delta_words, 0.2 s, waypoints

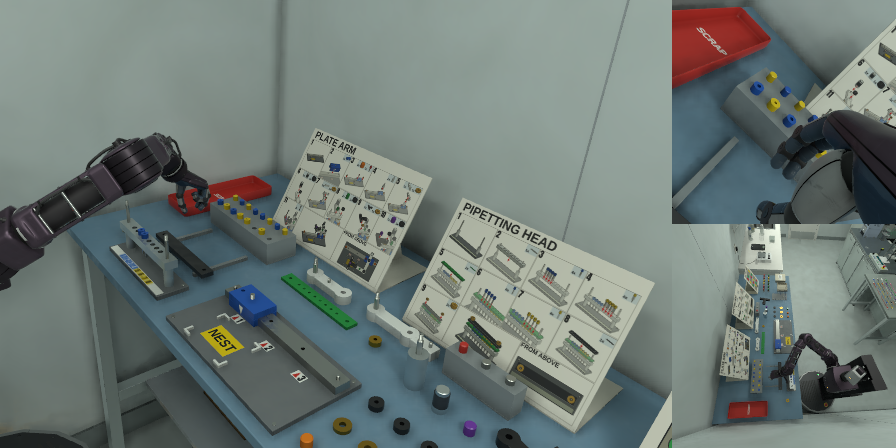R -315 686 1387, -1 100 0, 72 1 70, 27, tips 12 19 104, 20 59 105, 5 59 105, -8 34 55, -18 32 48. Base. Camera 800, 3 45 89, 100 -7 0

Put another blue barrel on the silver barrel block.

R right 41 down 4 away 40 tipaway 1 ccw 2 open 1t500500500i499501501m500500500r500500501l500500502 B500500500
